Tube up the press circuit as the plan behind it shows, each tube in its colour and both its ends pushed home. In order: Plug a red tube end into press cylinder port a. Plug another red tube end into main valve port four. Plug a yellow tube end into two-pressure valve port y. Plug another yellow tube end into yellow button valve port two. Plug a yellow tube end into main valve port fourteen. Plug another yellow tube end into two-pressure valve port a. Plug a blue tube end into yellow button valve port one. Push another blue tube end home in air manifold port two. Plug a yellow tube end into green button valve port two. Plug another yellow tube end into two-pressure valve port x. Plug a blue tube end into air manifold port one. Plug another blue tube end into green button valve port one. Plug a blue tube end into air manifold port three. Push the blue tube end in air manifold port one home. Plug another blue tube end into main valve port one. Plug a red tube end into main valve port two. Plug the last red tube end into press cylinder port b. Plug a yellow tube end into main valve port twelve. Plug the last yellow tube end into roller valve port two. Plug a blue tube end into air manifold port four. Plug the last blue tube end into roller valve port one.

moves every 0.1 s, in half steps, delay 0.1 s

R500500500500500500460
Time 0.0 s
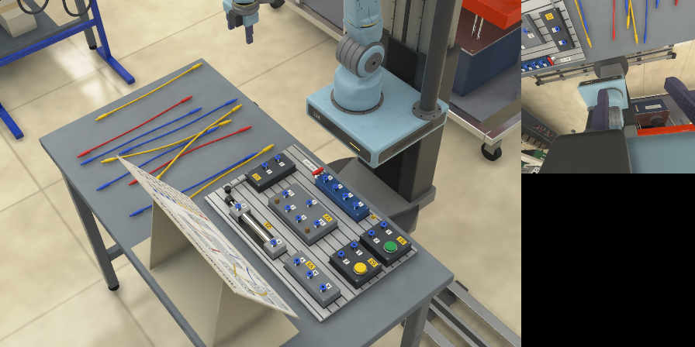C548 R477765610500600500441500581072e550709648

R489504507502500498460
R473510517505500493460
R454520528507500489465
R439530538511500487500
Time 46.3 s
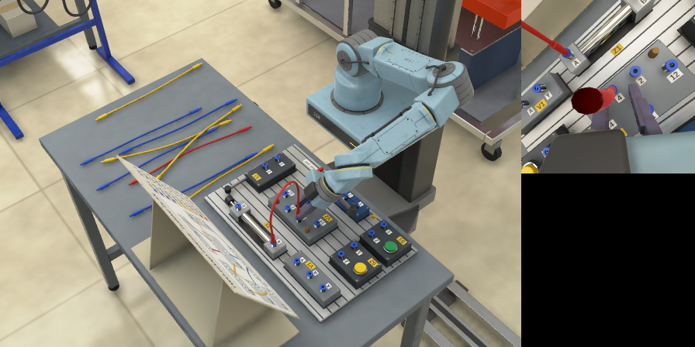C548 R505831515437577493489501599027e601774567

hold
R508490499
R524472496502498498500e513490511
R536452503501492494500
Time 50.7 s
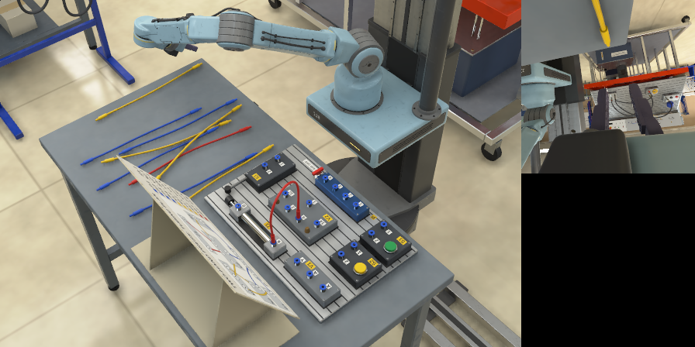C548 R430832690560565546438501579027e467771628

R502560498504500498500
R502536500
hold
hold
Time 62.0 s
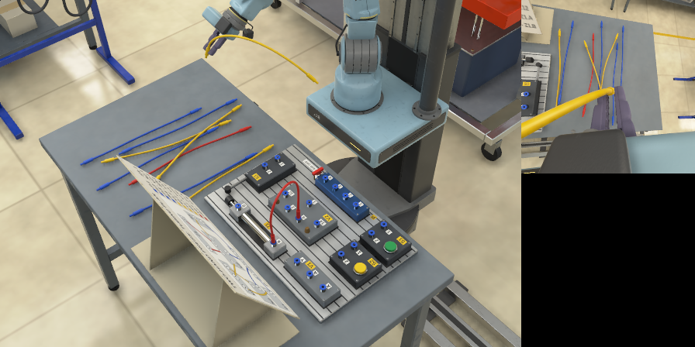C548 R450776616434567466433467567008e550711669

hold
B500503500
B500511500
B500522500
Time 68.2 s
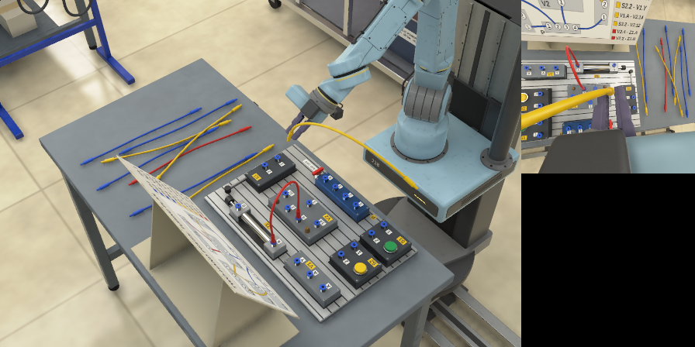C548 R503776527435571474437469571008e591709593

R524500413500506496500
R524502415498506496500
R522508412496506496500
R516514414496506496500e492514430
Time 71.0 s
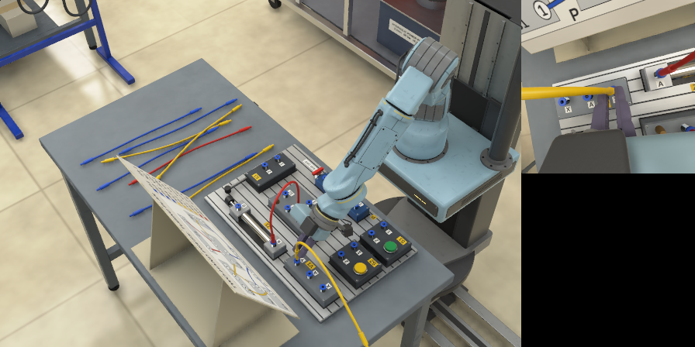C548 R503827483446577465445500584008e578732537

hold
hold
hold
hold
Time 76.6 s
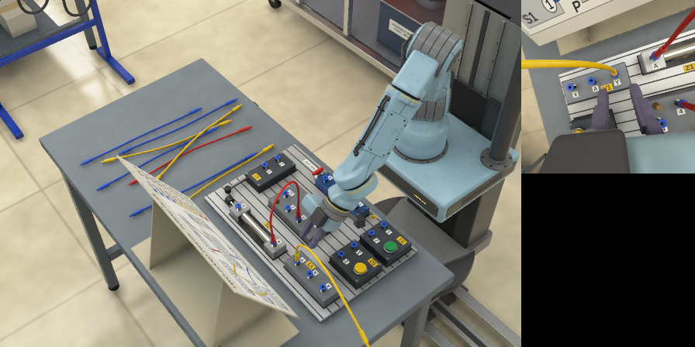C548 R511819485449581470451501587028e580726543

R561456464510522479500
R554468457508522479500
R554474451506522477500
R551478447506522477500
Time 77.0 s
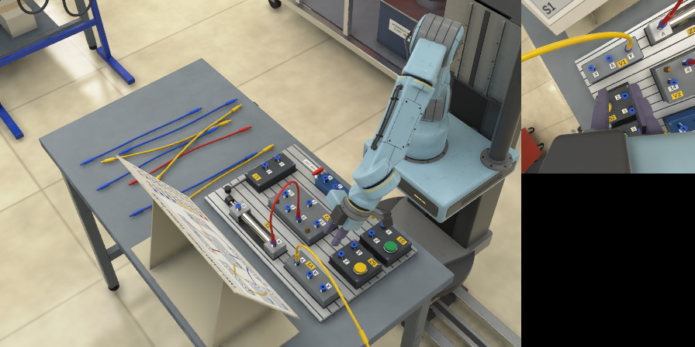C548 R525809476460590484469503595028e582724546

R545482448504522478500
R536486452498524478500
R526490459492524481500
R523492464488524483500
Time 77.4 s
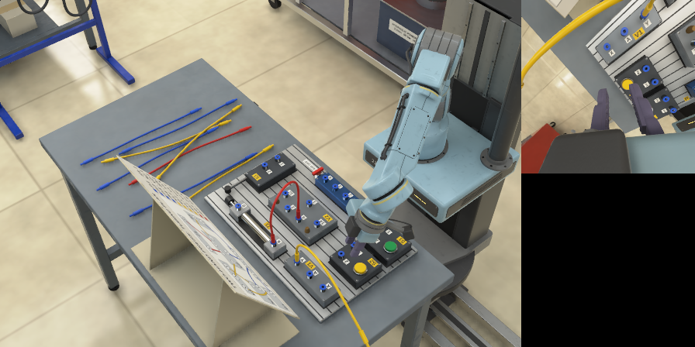C548 R534806466472596490488507599028e581728540

R519490464485524485500
R513490465483524486500
R509494465483522486500
R507494463483522488500
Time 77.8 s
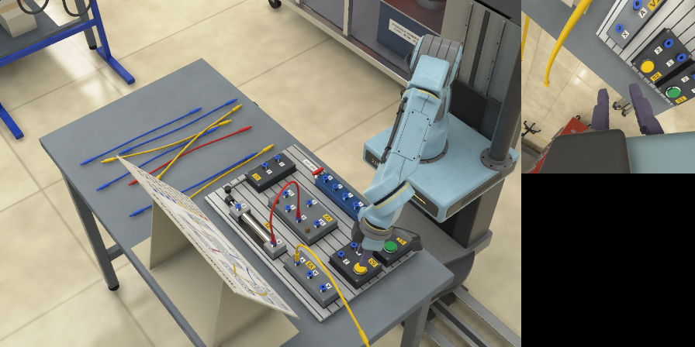C548 R537804459480597483505518598028e581730538

R506492461483522488500
R507494463483522488500
R503494464481524488500
R502492462481524488500
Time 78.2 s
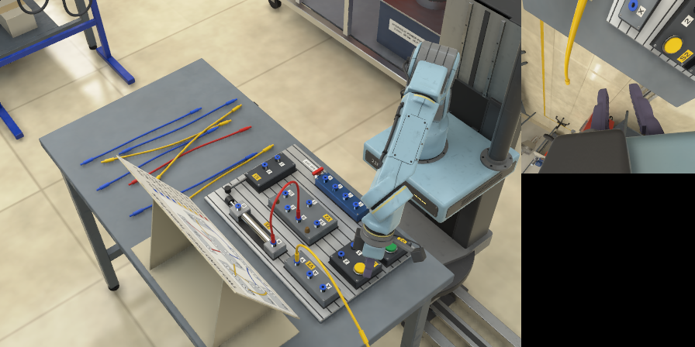C548 R538803450485595474524529593028e579732535

R500494462483522486500
R498496462483522486500
R496496460481524488500
R496494458481522488500
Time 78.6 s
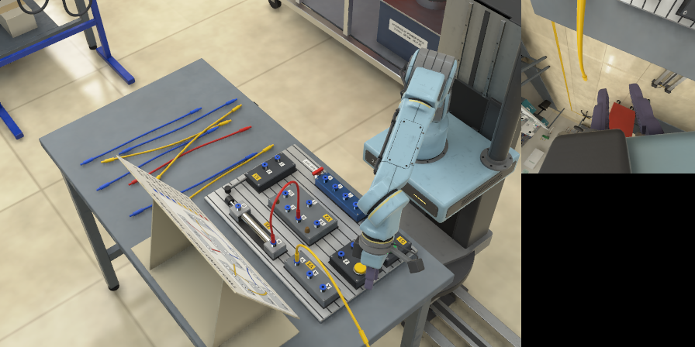C548 R538801441489592462546539580028e578735532

R498498454483522488500
R497498446483524488500
R499508442483520490500
R492526438487514491500
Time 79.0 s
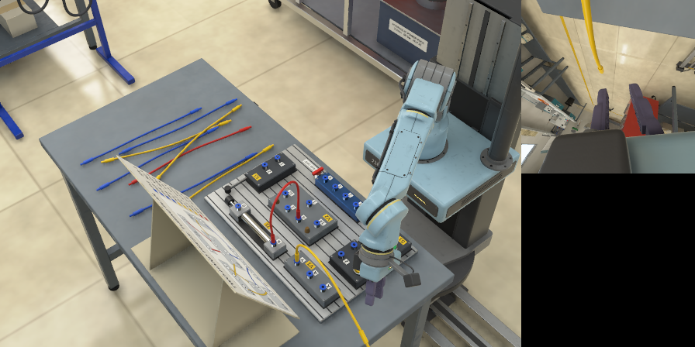C548 R537801431490588453561543567028e577739528

R491538447491510495500
R490536461
R494520480
R497510492498500500500
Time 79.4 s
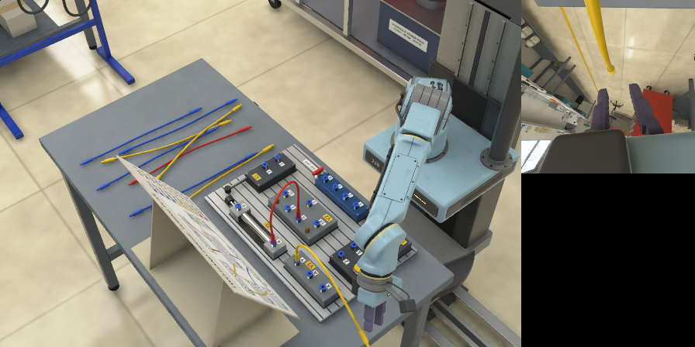C548 R536808421490586449566544561028e574749520

hold
hold
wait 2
R496506500
R492514499500502500500
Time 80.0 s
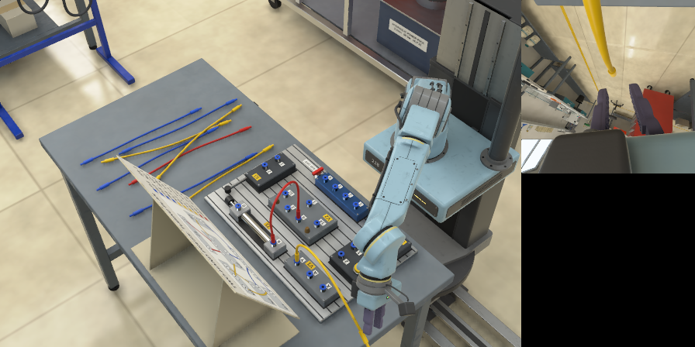C548 R536809420490585448566544560028e574750519

R488524497
R488528497500502498500
R490522499500502498500
R494514501500502500500
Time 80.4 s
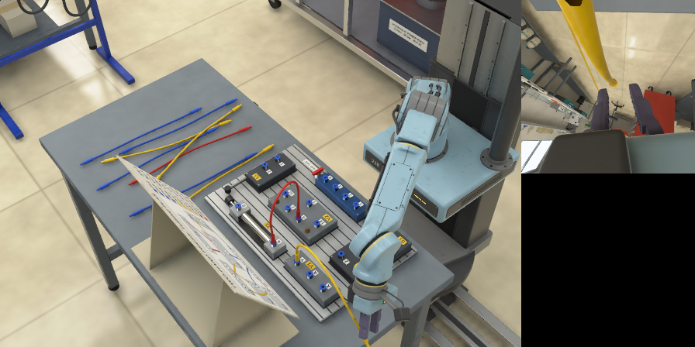C548 R533814420490585449567544559028e572753518

R498506500
R500502500
R500500500500500500472
hold
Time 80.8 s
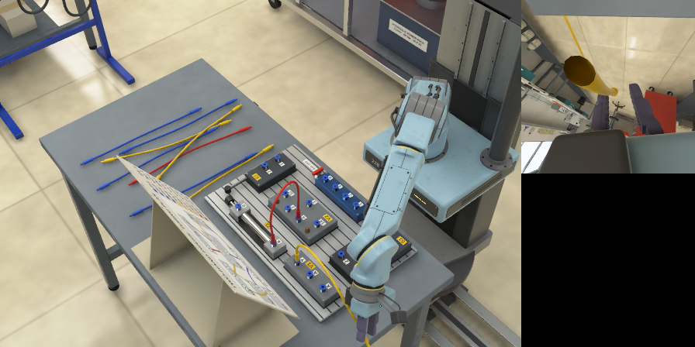C548 R532815420489585449568544559028e572753518

hold
hold
hold
hold
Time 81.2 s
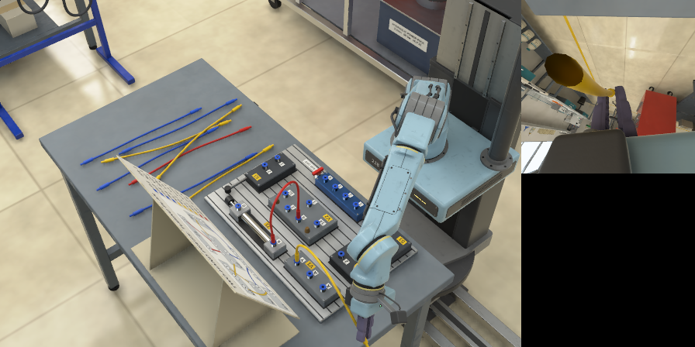C548 R532815420489585449568544559009e572753518

hold
hold
R509500509504496504500
R518498522511490507500
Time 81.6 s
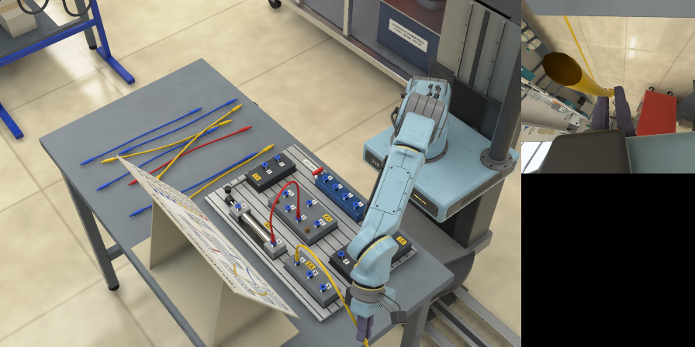C548 R532815420489585449568544559008e572753518

R525494534515486511500
R528494540519482512500
R532496541521480514500
R528496544521480514500
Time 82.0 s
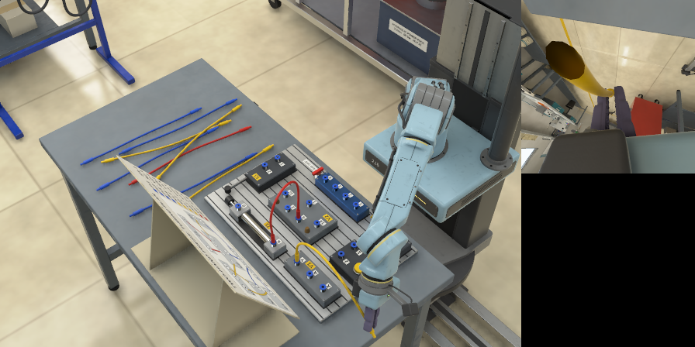C548 R538814426488589457558542570008e577748520

R524498544521480514500
R518498545519480514500
R518500545518480516500
R516500545518480516500e520474520
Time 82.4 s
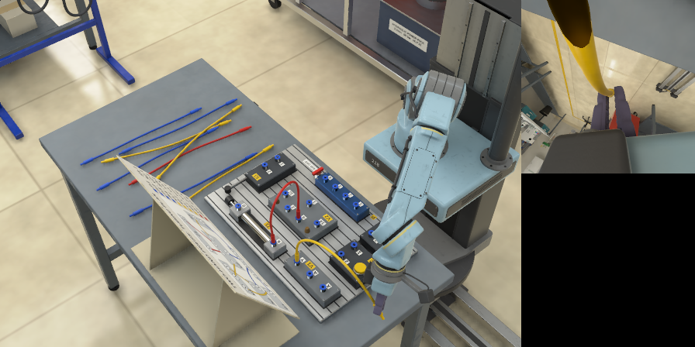C548 R543814437483594469539535585008e584741525

R514500543516480517500
R512500545514480519500
R513498549514478519500
R509500553514478519500
